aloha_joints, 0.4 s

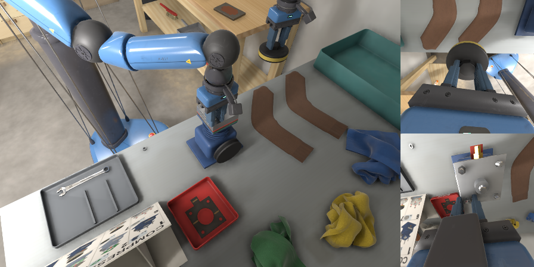R joints -13 44 62 0 -105 -141, 658 -82 1078, 0 0 -100, 44 90 0, 23. L joints 8 49 56 0 -105 135, 689 298 1107, 0 0 -100, -60 -80 0, 36. Torso joints 829. Base. Camera 830 -452 1589, -29 49 -82, 86 51 0
[0.136, 0.854, 0.985, 0.003, -1.838, 2.357, 0.38, -0.227, 0.759, 1.073, -0.003, -1.834, -2.464, 0.24, 0.829, 0.000, 0.000, 0.000]

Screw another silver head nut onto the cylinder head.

[0.136, 0.853, 0.988, 0.003, -1.840, 2.357, 0.00, -0.228, 0.754, 1.083, -0.004, -1.834, -2.448, 0.00, 0.829, 0.000, 0.000, 0.000]
